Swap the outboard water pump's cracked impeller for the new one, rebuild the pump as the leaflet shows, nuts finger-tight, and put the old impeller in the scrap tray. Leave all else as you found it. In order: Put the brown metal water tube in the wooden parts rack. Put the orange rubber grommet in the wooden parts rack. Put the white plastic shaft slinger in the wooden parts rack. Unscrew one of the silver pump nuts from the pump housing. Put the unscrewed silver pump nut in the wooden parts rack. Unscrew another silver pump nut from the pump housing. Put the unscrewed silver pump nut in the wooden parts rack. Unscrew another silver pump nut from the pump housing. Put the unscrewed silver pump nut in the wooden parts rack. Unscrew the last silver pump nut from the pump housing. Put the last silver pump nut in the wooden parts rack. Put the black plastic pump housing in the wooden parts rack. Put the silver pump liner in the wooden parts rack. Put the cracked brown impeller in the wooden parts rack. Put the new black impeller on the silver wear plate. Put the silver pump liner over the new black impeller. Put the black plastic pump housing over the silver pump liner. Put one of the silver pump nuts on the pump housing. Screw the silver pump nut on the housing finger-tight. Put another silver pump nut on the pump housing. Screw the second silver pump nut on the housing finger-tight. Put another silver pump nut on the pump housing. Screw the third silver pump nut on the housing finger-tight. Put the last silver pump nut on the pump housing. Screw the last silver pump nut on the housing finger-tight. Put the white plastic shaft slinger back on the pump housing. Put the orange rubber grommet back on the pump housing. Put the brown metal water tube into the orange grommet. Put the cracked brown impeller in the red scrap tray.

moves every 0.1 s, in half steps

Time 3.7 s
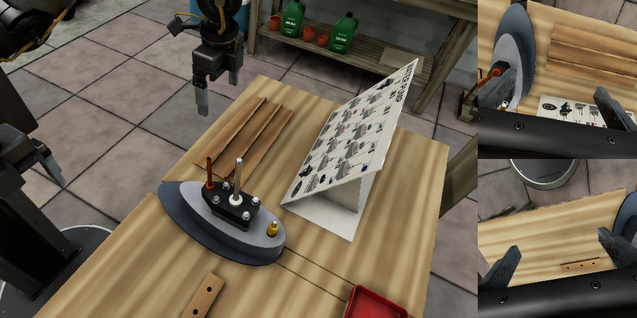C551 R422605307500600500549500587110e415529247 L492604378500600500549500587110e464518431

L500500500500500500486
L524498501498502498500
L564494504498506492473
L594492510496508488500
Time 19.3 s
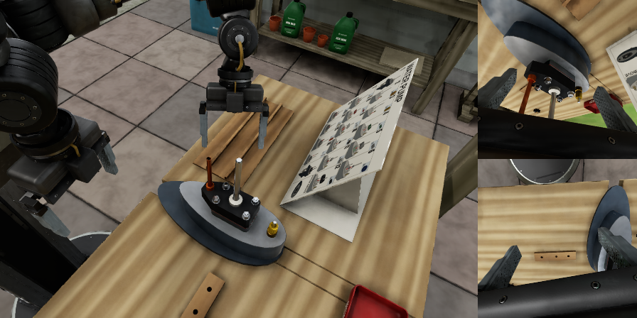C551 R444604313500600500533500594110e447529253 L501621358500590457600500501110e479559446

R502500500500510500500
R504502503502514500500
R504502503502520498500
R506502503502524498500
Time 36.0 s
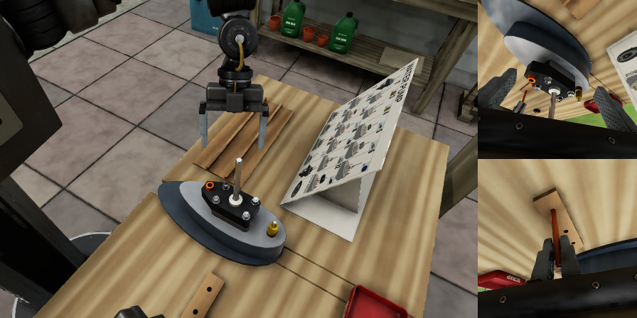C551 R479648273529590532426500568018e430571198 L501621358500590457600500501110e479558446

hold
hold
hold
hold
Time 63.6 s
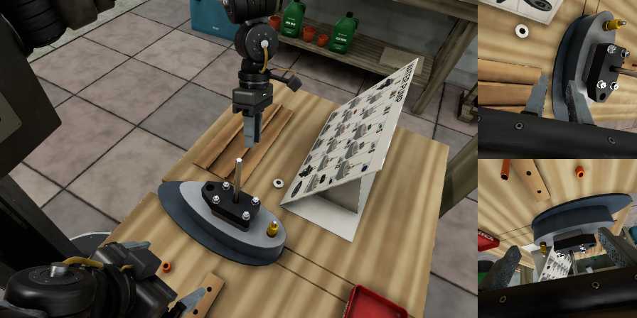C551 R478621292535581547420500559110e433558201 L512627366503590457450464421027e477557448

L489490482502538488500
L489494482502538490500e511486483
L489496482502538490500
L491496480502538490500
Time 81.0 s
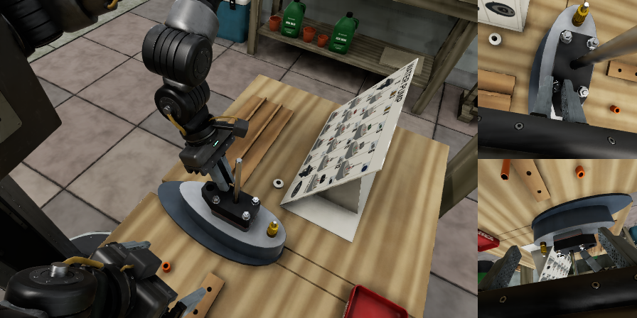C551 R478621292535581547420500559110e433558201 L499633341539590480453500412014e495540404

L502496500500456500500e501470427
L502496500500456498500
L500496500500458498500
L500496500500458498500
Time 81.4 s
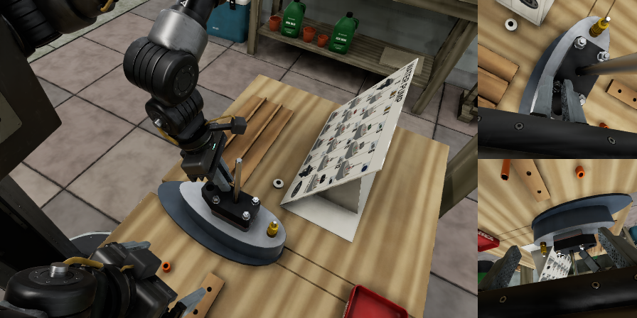C551 R478621292535581547420500559110e433558201 L499633341543590492482500402014e495535390

L500494500500458500500
L500494500500466500500
hold
hold
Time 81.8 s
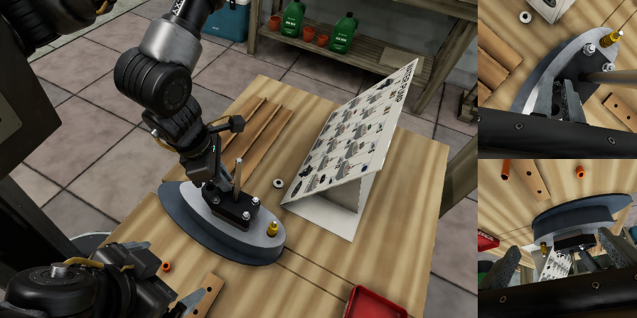C551 R478621292535581547420500559110e433558201 L499633341543590501501500400014e494533381

L500494498500500498500
hold
hold
L500494498500500498515
L500494498500500498508
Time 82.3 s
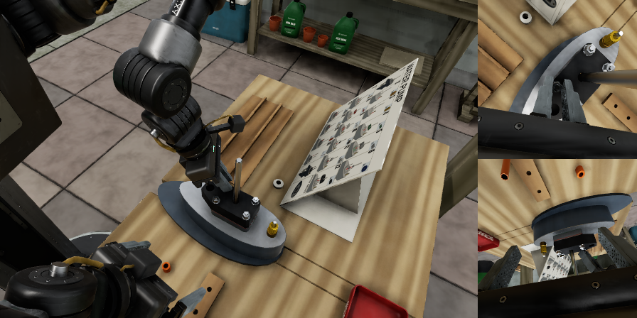C551 R478621292535581547420500559110e433558201 L499633341543590501501500400014e494533381

hold
hold
L498502502500504500500
L500502502500518500500
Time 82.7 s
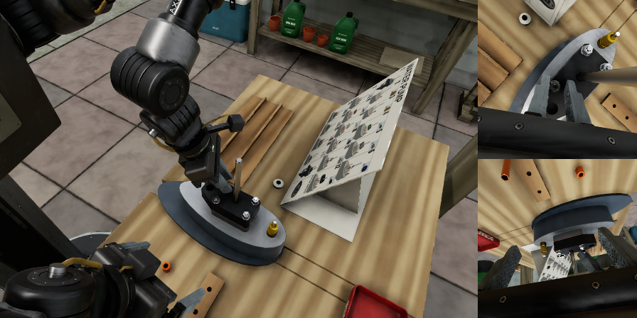C551 R478621291535581547420500559110e433558201 L499632341544590500501500400022e494533381

L502502500500532500500e504506543
L502502500500540502500
L500502500500542500500
L498502500500542500500
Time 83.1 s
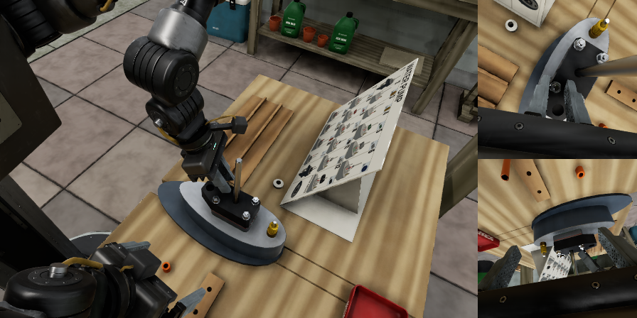C551 R478621292535581547420500559110e433558201 L499632341543590489475500403022e495535391

L498500500500542500500
L498500498500542500500
L498500498500542500500
L498500498500542500500
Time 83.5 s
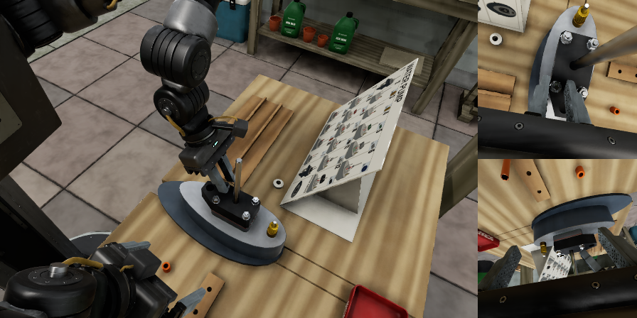C551 R478621292535581547420500559110e433558201 L499633341538590478448501415022e495540404

L498500498498544500500e489524569
L498500500498544500500
L498500500500542500500
L498500500500542500500
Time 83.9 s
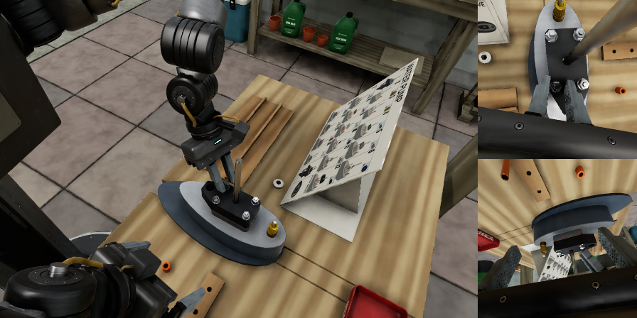C551 R478621292535581547420500559110e433558201 L498633340529590467425500434022e492545417

L498500500500542502500
L498500500500542502500
L498500500500544500500
L498500500500542500500
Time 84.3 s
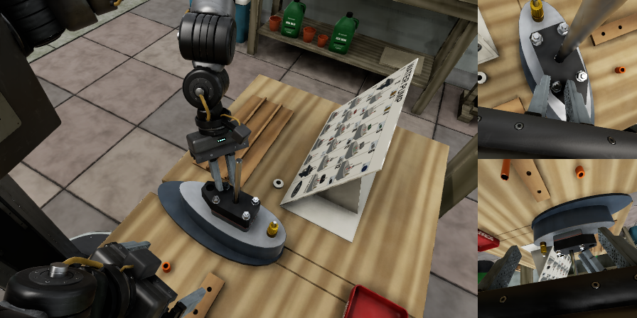C551 R478621292535581547420500559110e433558201 L498633340518590461409500459022e490549425

L498500498498542500500
L498500500500542500500e494502515
L500498500500542500500
L500498500500542500500
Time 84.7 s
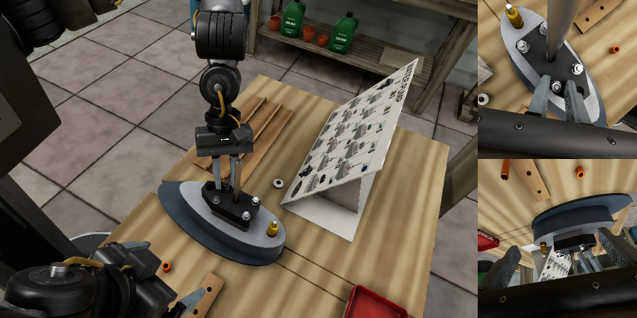C551 R478621292535581547420500559110e433558201 L498633340505590457401500488022e489550428

L498500500500542500500
L498500502500544500500
L498500502500542500500
L496500499500542500500
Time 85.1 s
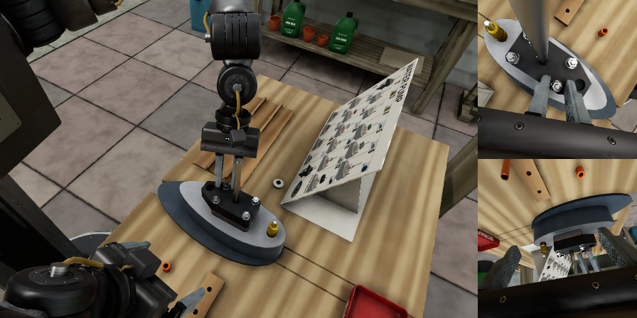C551 R478621292535581547420500559110e433558201 L498633341493590457402500517022e489551428

L496500499500542500500
L498500500500542500500e508488475
L500500500500538500500
L500500500500526500500
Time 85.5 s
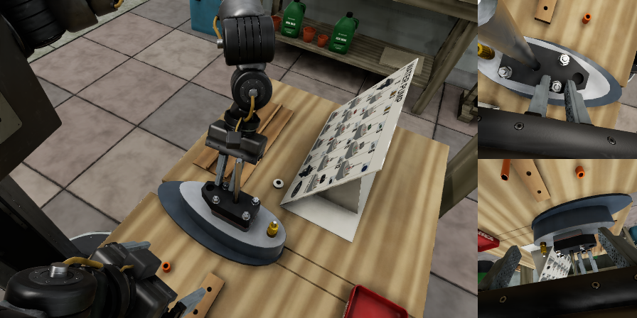C551 R478621292535581547420500559110e433558201 L497633340480590461411500545022e491549423

hold
L498500502
hold
hold
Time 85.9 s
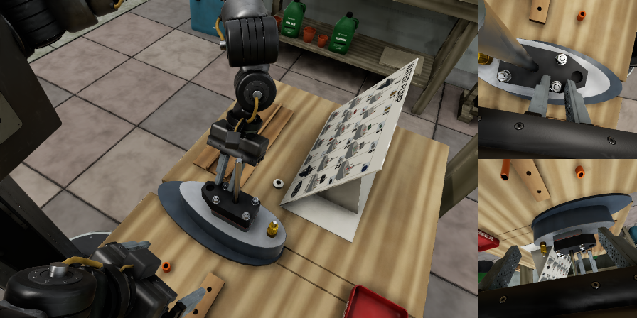C551 R478621292535581547420500559110e433558201 L497633341479590462413500549022e491549423

L500500500500500500478
hold
hold
hold
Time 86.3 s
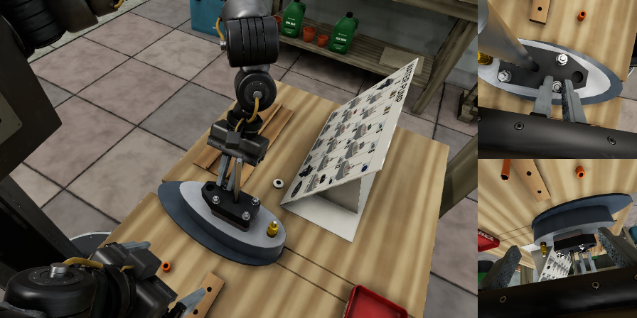C551 R478621292535581547420500559110e433558201 L497633340479590462413500549014e491549423

hold
hold
L498500500500490500500
L500500500500474500500
L500500500500462500500
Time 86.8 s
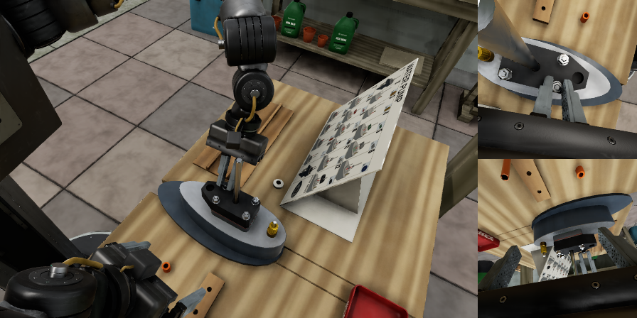C551 R478621292535581547420500559110e433558201 L497633340482590460409500542014e491549424

L502500500500458500500
L502498500500458502500
L502498500500458502500
L502498500500458500500e495498509
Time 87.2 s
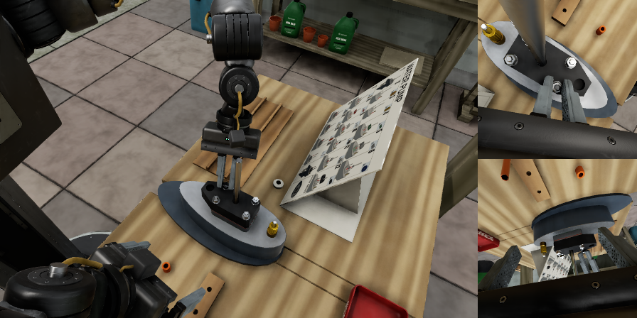C551 R478621292535581547420500559110e433558201 L498633340494590456401500514014e489551428

L502498500500458500500
L502498500500458500500
L502498500500458500500
L502498500500458500500
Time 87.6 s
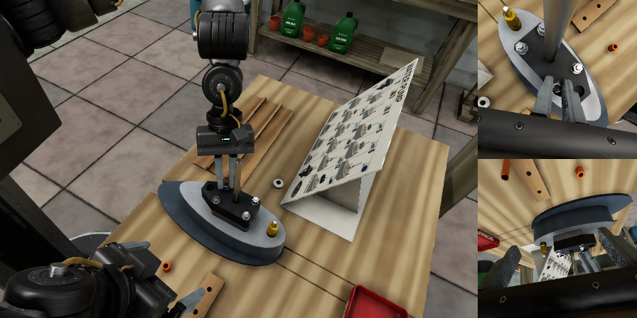C551 R478621292535581547420500559110e433558201 L498633340507590457401500485014e489551429

L502498500500458500500
L502498500500458500500
L502498500500458500500e510482475
L502498500500458500500
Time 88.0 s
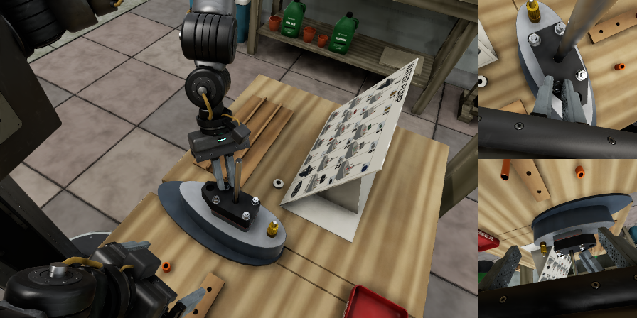C551 R478621292535581547420500559110e433558201 L498633340519590461410500456014e490549425

L502498500500458500500
L500498500500458500500
L500498500500458500500
L500496500500458500500
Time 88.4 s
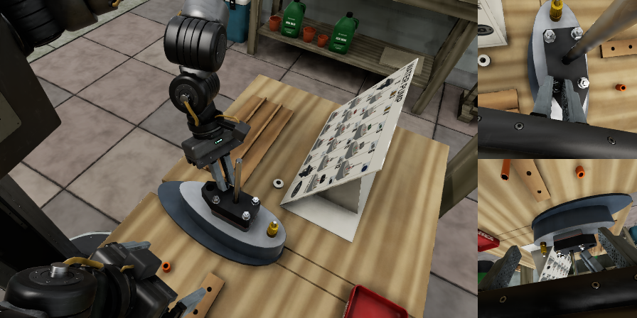C551 R478621292535581547420500559110e433558201 L499633341530590468427500432014e493545417

L500496500500458500500e510468437
L500496500500458500500
L500496500500458500500
L500496500500456500500
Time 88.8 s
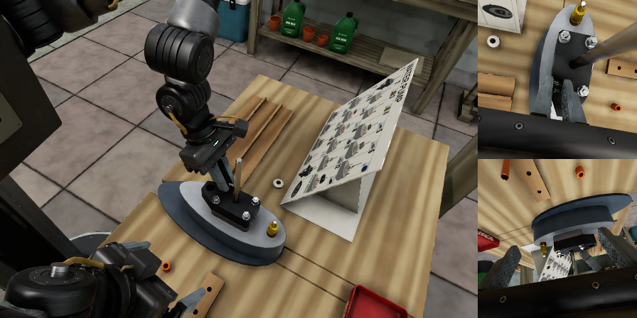C551 R478621292535581547420500559110e433558201 L499633341538590478450500413014e495540404

L500494500500456500500
L500494500500458500500
L500496500500458498500
L500496500500458498500e494474432
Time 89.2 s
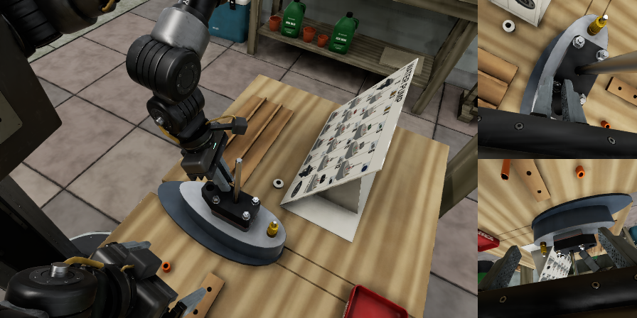C551 R478621292535581547420500559110e433558201 L499633341543590491479500402014e495536390

L498494500500458500500
L498494500500466500500
hold
hold
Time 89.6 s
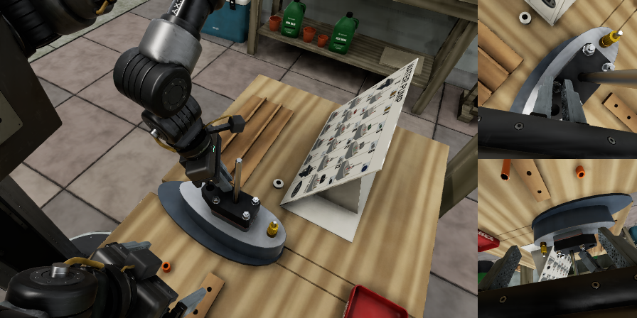C551 R478621292535581547420500559110e433558201 L499633341544590501501500400014e494533381

hold
L498494500500500500515
L498494498500500500508
hold
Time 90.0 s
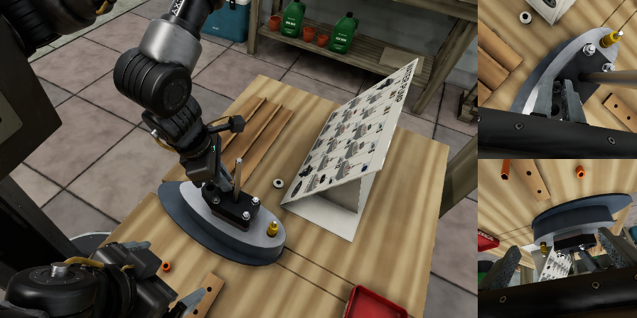C551 R478621292535581547420500559110e433558201 L499632341543590501501500400019e493533381

hold
L498502502500510500500
L500504502500524500500
L500504500500536500500
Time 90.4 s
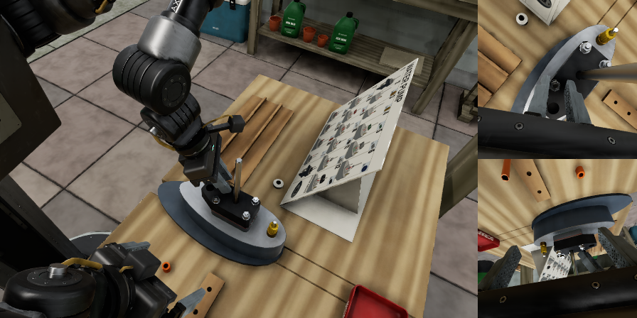C551 R478621291535581548420500559110e433558201 L499632341544590497493500400022e494533383

L500502500500542500500
L500500500500544500500
L500500500500544500500
L500500498498542500500
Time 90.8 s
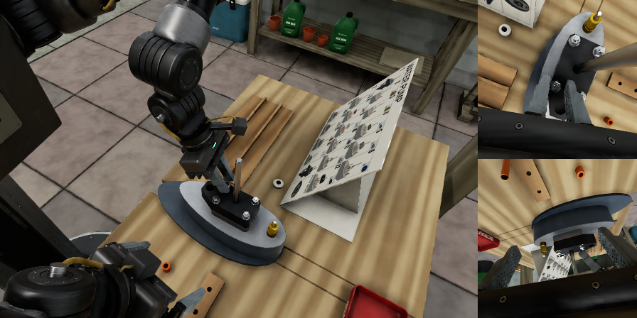C551 R478621292535581547420500559110e433558201 L499632341541590485464501407022e495537396

L498500498498542500500e495522570
L498500500500542500500
L498500500500542500500
L498500500500542500500
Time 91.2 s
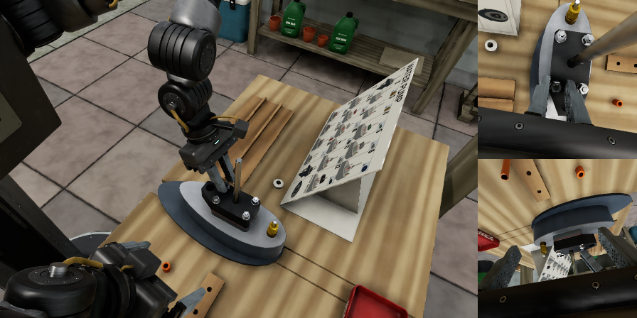C551 R478621292535581547420500559110e433558201 L499633341535590473439500421022e494542410

L498500498500542500500
L498500500500542500500
L498500500498542500500
L498500500498544500500
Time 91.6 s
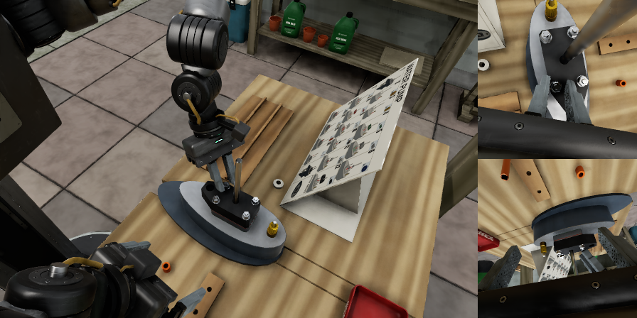C551 R478621292535581547420500559110e433558201 L498633340526590464418500442022e491547421

L500500500500544502500e486512536
L500498500500542500500
L498500500500542500500
L496500499500542500500
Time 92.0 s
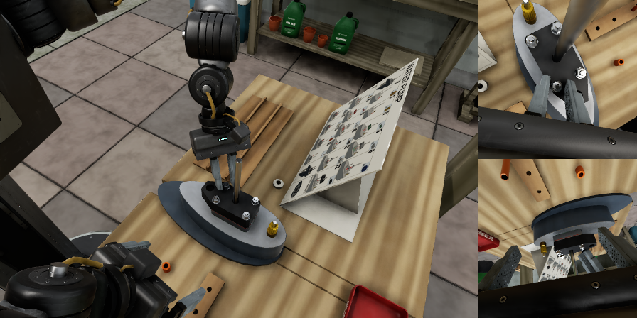C551 R478621292535581547420500559110e433558201 L498633341514590458405500469022e489550428

L498500498500542500500
L498500498500542500500
L498500500500542500500
L498500502500544500500
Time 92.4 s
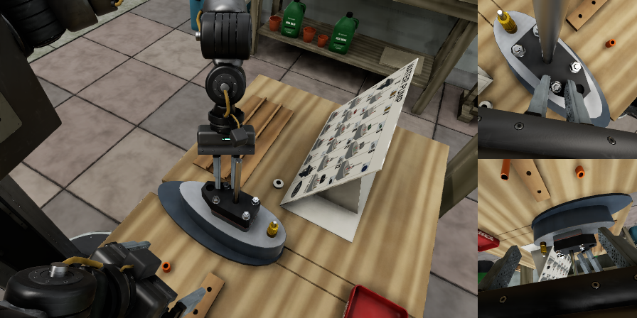C551 R478621292535581547420500559110e433558201 L498633340501590456400500499022e489551429

L500500502500542500500e503492492
L498500500500542500500
L498500500500542500500
L496502499500542502500
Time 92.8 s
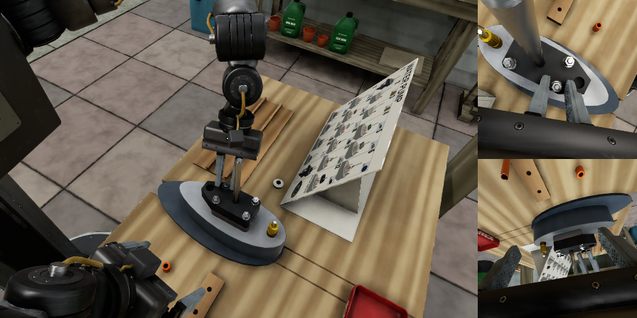C551 R478621292535581547420500559110e433558201 L497633340488590458404500529022e490550426

L498502500500542500500
L498500502500532500500
L500500500500518500500
L500498500
